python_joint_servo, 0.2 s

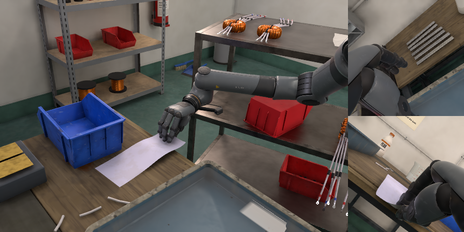R joints -34 30 53 86 120 -65 -84, 282 -634 11, 64 10 -77, 76 12 64, 0, tips 16 38 125, 24 51 125, 6 50 126, -13 48 121. L joints 94 42 -73 84 -113 77 -115, 605 -34 248, 0 0 -100, -100 0 0, 96, tips 17 13 122, 29 -106 123, 6 -107 125, -18 -107 121. Torso joints 577. Camera 847 -33 571, -60 -62 -50, -73 68 3
right.servo_j([-0.586, 0.532, 0.926, 1.497, 2.100, -1.139, -1.458])
right.gripper.move(0.000)
right.move_thumb(0.016, 0.038, 0.125)
right.move_index(0.024, 0.051, 0.125)
right.move_middle(0.006, 0.050, 0.126)
right.move_ring(-0.013, 0.048, 0.121)
left.servo_j([1.648, 0.725, -1.276, 1.475, -1.966, 1.347, -1.999])
left.gripper.move(0.096)
left.move_thumb(0.017, 0.013, 0.122)
left.move_index(0.029, -0.106, 0.123)
left.move_middle(0.006, -0.107, 0.125)
left.move_ring(-0.018, -0.107, 0.121)
torso.move(0.577)

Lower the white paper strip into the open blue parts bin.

right.servo_j([-0.584, 0.532, 0.925, 1.493, 2.099, -1.140, -1.459])
right.move_thumb(0.018, 0.053, 0.120)
right.move_index(0.023, 0.041, 0.122)
right.move_middle(0.006, 0.044, 0.123)
left.servo_j([1.649, 0.724, -1.276, 1.474, -1.966, 1.348, -1.999])
